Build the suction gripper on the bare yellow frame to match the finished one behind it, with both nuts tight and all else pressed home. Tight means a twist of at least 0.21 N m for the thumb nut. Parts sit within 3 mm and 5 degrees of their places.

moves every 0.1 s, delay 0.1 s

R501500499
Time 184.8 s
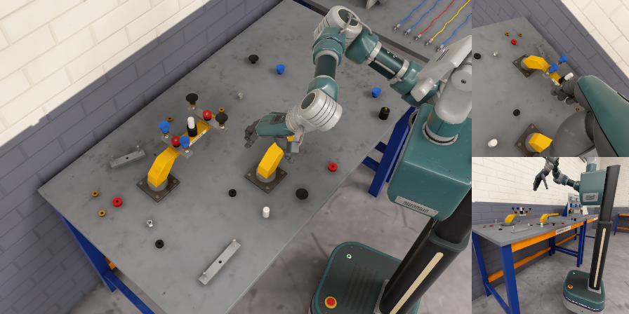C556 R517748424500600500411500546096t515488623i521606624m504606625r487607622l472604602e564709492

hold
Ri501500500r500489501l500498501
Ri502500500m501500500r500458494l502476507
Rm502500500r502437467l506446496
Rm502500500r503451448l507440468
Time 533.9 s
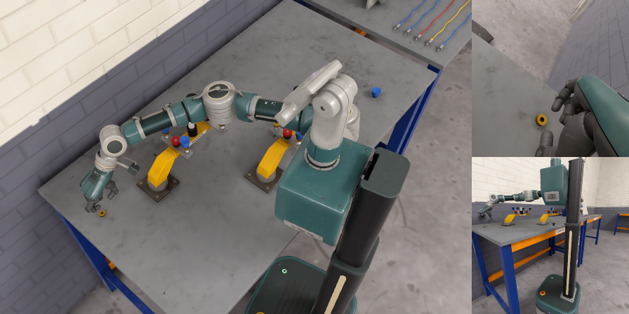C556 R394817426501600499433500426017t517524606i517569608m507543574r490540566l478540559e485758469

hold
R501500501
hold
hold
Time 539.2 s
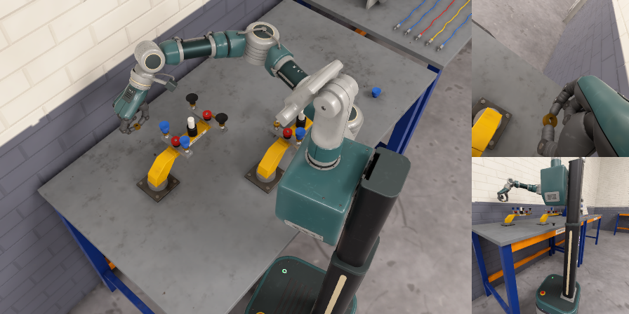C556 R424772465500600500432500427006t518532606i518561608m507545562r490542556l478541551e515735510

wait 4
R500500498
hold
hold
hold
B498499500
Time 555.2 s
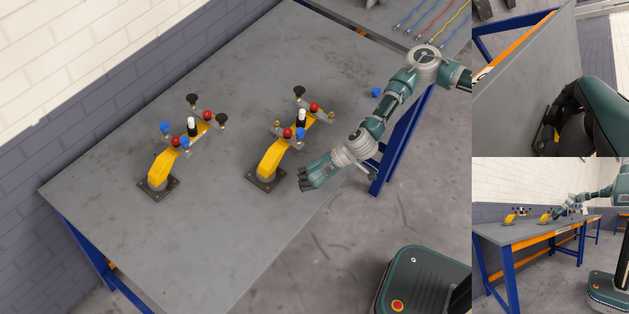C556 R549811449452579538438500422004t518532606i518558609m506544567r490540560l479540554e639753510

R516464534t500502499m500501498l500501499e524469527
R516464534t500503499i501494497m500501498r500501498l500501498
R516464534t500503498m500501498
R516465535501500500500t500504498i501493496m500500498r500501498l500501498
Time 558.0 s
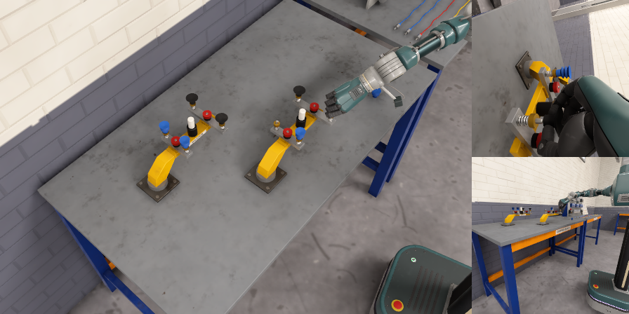C556 R569789493447579531438489422004t518532606i519558609m506544566r490542559l479541553e679738535

R501500498
R501501498
R501503498
R501503499
R500503499
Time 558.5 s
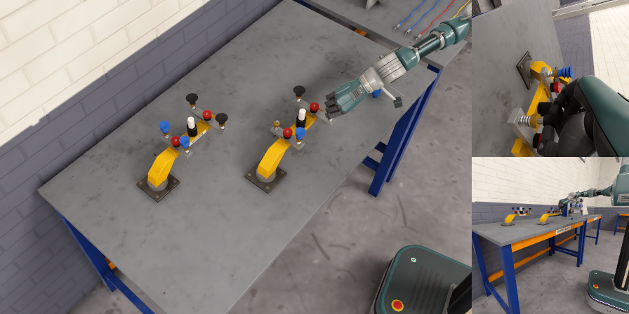C556 R569790493447579531438489422004t518532606i519558609m506544566r490542559l479541553e679739535

R500503498
hold
R501500498
hold
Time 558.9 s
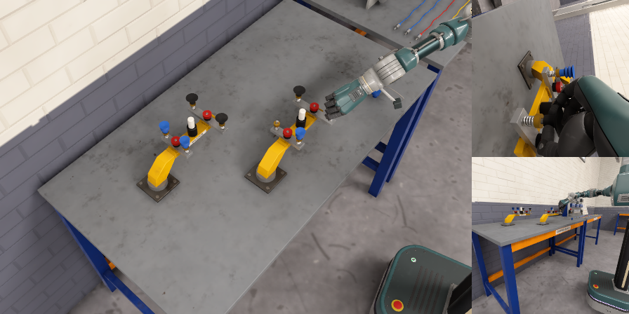C556 R569791493447579531438489422004t518531606i519558609m506544566r490542559l479541553e679740535

hold
R500500499499500501500t500501500r500500501l500500501
Rt500501500i500499499r500500501l500500501
R501501499497500502500t500499500i500501500r500500499l500500499
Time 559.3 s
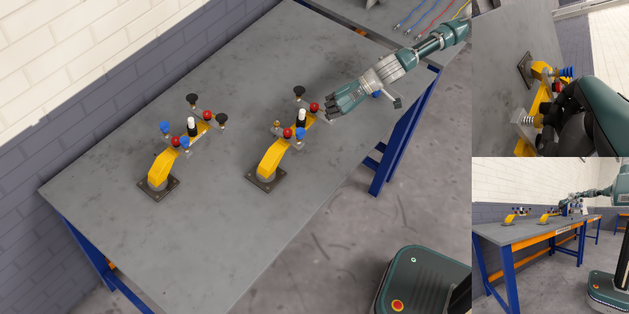C556 R569791493446579530438488422005t518531607i518559609m506544566r490542559l478541554e679740535

R502501499496500503500t500498499i500501500r500500499l500500499
R502501500495500504500t500497500i500502500
R502501500496500504500t500497500
R501504500t499495500i499507499m500500501r500500501l501500501
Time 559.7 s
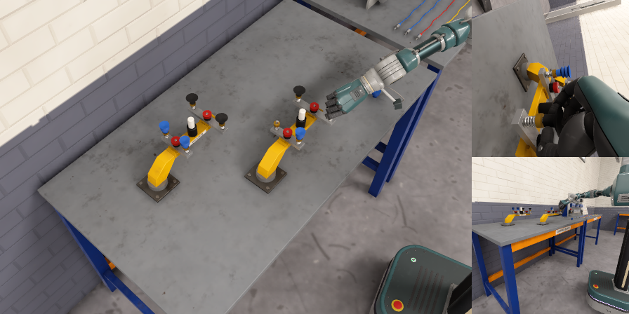C556 R569791493443578525439480423009t518528607i518561609m506544566r490542558l478541553e682743536

R501505499499500501500t499495500i499509498m500500504r500498503l500500502
R500506499t500498500m500500506r500497504
R500507499i499502500m500500502
R500508499t500501500m500500504r500500502l501498504
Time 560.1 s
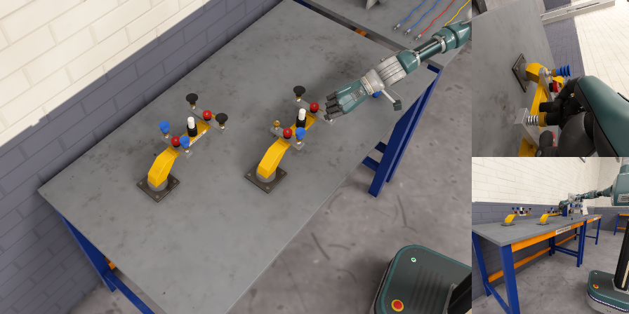C556 R569792493441577524439478423017t517525606i517570607m506544568r490539562l478541555e683744536

R500509499i500499500r500500502
R500509499m500500506r500500502
Rm500500507r500500502l500500502
Rr500501501
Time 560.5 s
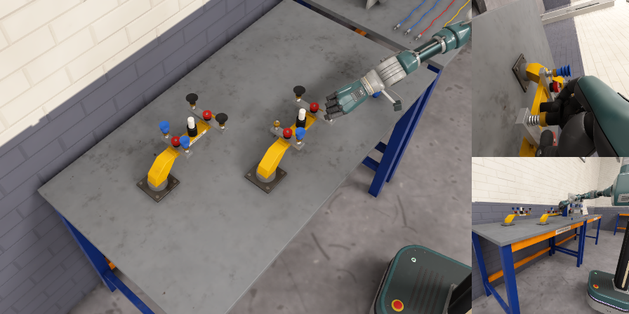C556 R569793493441577524440478423016t517525606i517569607m506544568r490539564l479539558e683744536

Rm500501508r500501501
Rm500500510
Rt500503500i500498500m500501508
R499504498503500497500t501505500i501495500m500501506
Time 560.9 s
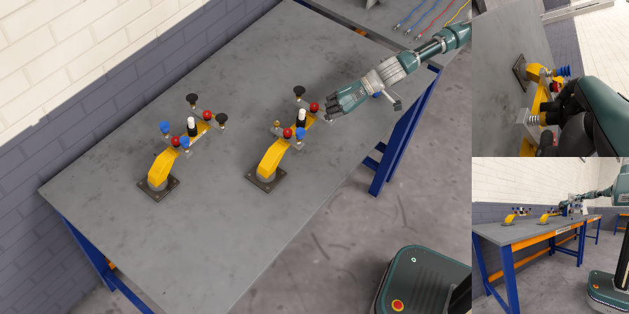C556 R570792493441577524440478423015t517526606i517568607m506542570r490540566l479539560e683744536

R499501497506500494500m500501504
R499499497507500495500t500503500i500495500
R500497497505500496500i500495500
R501497497503500498500t500501500
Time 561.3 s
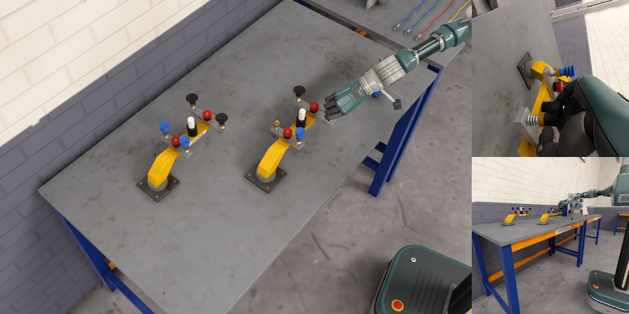C556 R569792493446579530439488422007t517531607i518562608m506543573r490540566l479539560e680741535

Rt500502500i501495500
Rt500498500i501495500
Rt500500499i500499499
R501498499t500504498i500497498m500500498r500500499l500500499
R501497499t501507497i501495496m500500497r500500497l501500497
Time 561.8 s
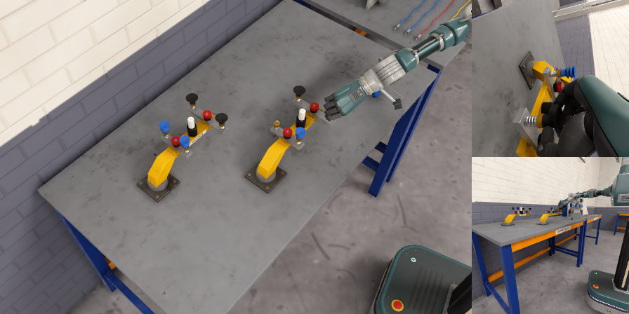C556 R569792493447579531439489422006t517530606i518560608m506543574r490540566l479539560e680740535

R501496499i501494496m500500497
Rt500507497i501492496m500500497r500500497l501501497
R501496498m500500497r500500497
Rm500500497r500500497l500500498
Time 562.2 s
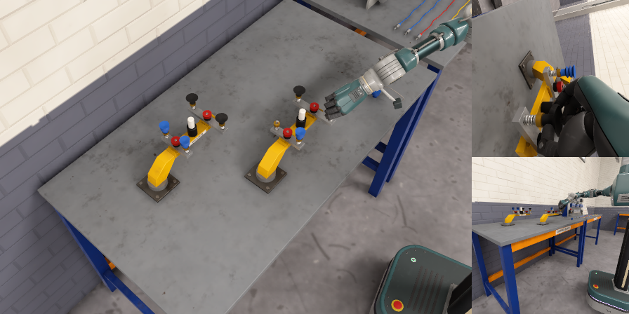C556 R569791493447579531438489422004t518533606i518559608m506543570r490540562l479540556e680740535

Rm500500497r500500497l500500498
Rm500500497l500500498
Rt500504498i501494497
Rt500501499i500498499m500500501r500500501l500500501
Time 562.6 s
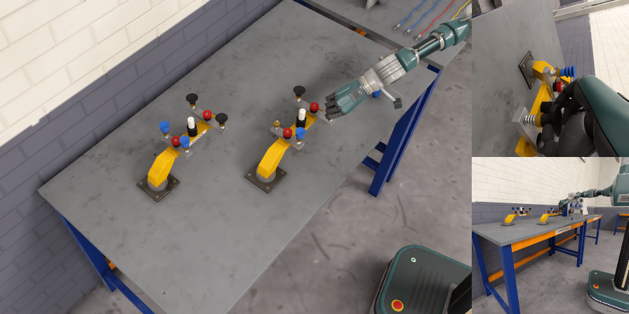C556 R569791493447579531438489422004t518533606i518559608m506543566r490540559l479540554e680740535

Rt500499500i500501500m500500502
Rt500499500
Rt500498500i500502499
Rt500497500i500502499
Rt499494500i499506499m500500501r500500501l500500501
Rt498489500i498512498m500500504r500500502l501499502
Rt497487501i497518497m500500505l501499503
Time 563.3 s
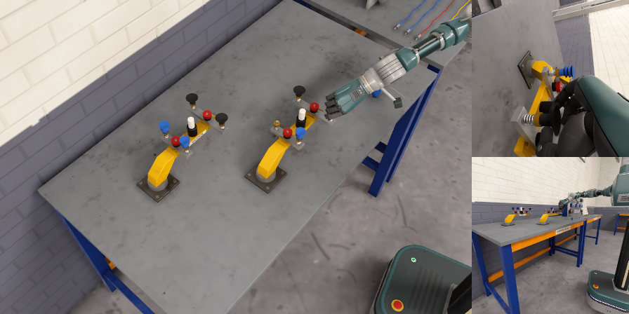C556 R569790493447579531438489422013t518526607i517566609m506543569r490540561l478540555e680740535

Ri498516497m500500504r500500502
Rt499496500i499507499r500500502l500500502
Ri500499501m500500501r500500502
R501500499i500496501m500500501r500500502l500500502
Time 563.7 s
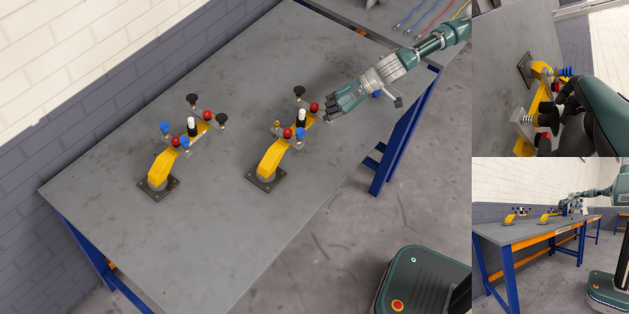C556 R569790493447579531438489422032t516516607i516583606m506543573r491540564l479539558e680740535

R501494498e501494500
R501486499500500499500r500501502e500489499
R503478502497500493500
R506474507493500486500
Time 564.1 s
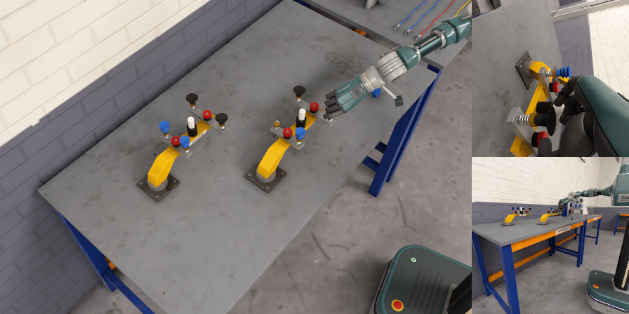C556 R570787493448580530438489422031t516516607i516579607m506543574r491540566l479539560e680735535

R509474512489499480500
R511478513487499476500
R512482514486498474500
R513484513486498475500
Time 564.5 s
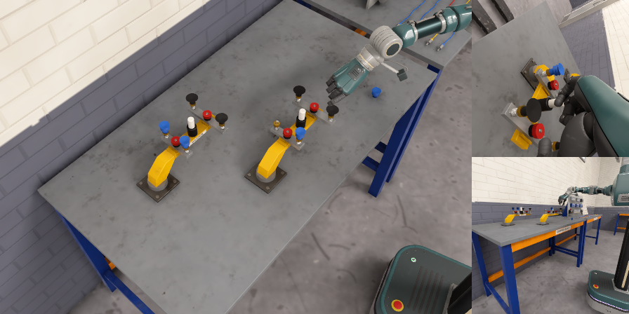C556 R574777499474595516437495423030t516516607i516579607m506543574r491541566l479539560e677731533

R512486511488498480500
R510489509492499486500
R506494505
R503498501499500497500
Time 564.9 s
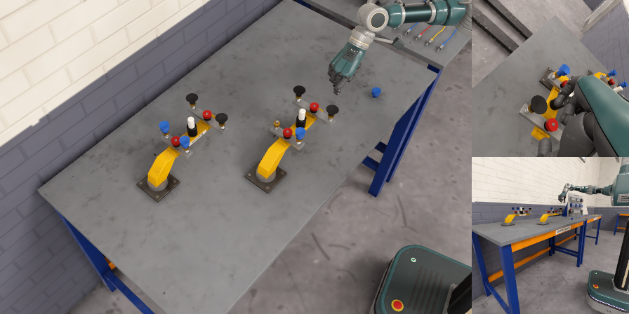C556 R579772503497600501438499422030t516516607i516579607m506543574r491541566l479539560e673730532

hold
hold
hold
hold
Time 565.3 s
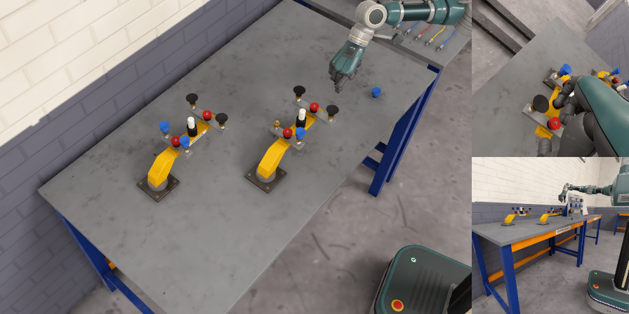C556 R580772503500600500438500422030t516516607i516579607m506543574r491541566l479539560e673730532

hold
R500501499
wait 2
R501499498
hold
Rt500499501i500500503m500500501
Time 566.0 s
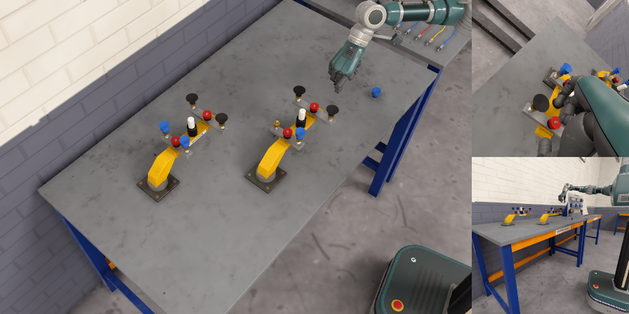C556 R580772503500600500438500422030t516516607i516579607m506543574r491541566l479539560e673731532

Rt502496508i501506511m499501512
Rt502487515i502516516m498515535
Rt498478514i505522513m499537546
Rt499478507i506515506m501557535
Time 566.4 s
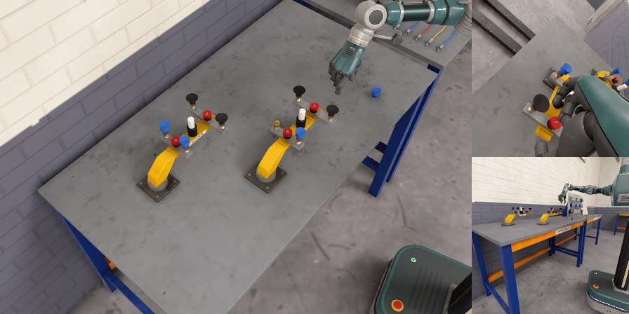C556 R580772503500600500438500422050t517506620i517593622m505550601r491541566l479539560e673731532

Ri506505501m502546515
Rt500494499i503503499m501527501
hold
hold
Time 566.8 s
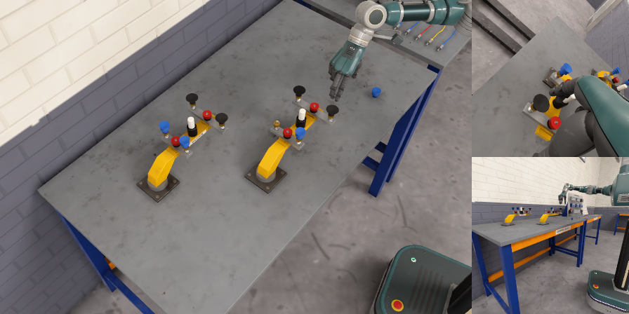C556 R580772503500600500438500422096t516488623i523603625m506603626r491541566l479539560e673731532

R505504503t499505501i500495500m500494500e506500502
R511508508t499511501i500489500m500488500
R518514515t500513501m500487500
R523519519t500513500i501494498m500488500
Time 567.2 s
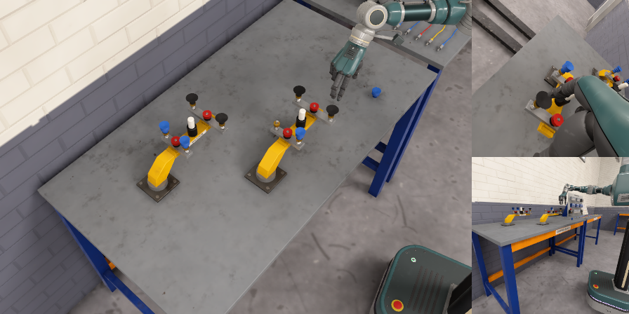C556 R583775506500600500438500422084t515496624i523594627m506597625r491541566l479539560e677732534

R528524524t500512500i501493499m500488500
R532526528t500513500i500488500m500488500e531512508
R534527529t500512500i500487500m500488500
R533527529t500502500i500498500m500499500
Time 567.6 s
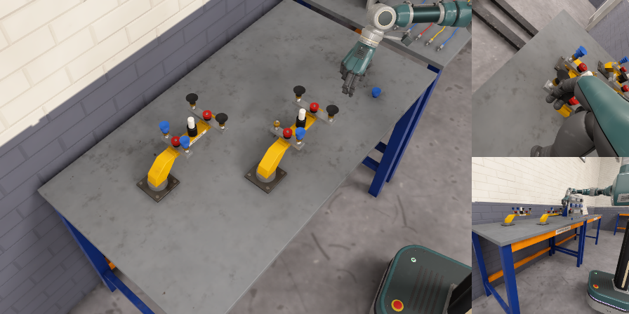C556 R595785517500600500438499422055t515512624i524583625m506581625r491541566l479539560e691737537

R533528529t500506500i500498500m500498500r499500498l500500498
R533528529t500502500i500496500m500497500r499500500l500501500
R533528529t500503500l500500501
R533527529t500503500i500498500m500498500l500500501e523508499
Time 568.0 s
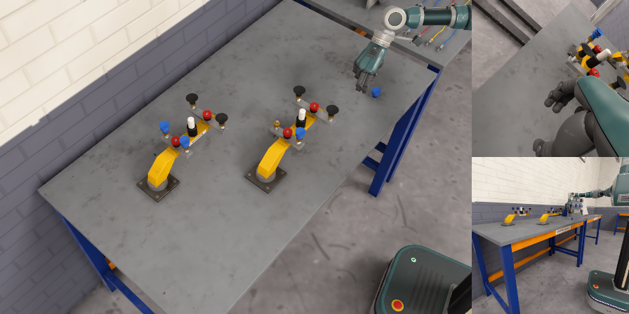C556 R608796529499600500438499422046t515517624i524578625m506578625r490541565l479539559e700742538

R530525526t500509499i500497500m500497499r500500498l500500498e519506500
R526521522t500501500i500499500m500499500r501500500l500500499e515505499
R519516516t500498500m501500500
R513511511i500501500r500500501l501500501
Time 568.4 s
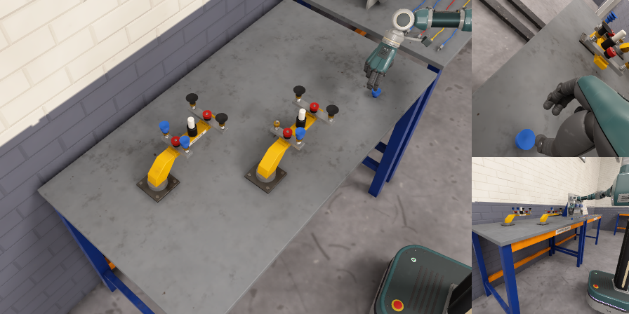C556 R622808541500600500438499422038t515522624i524575625m506574625r490540565l478539559e710745538

R507505505
Rt500499500
R500499498
hold
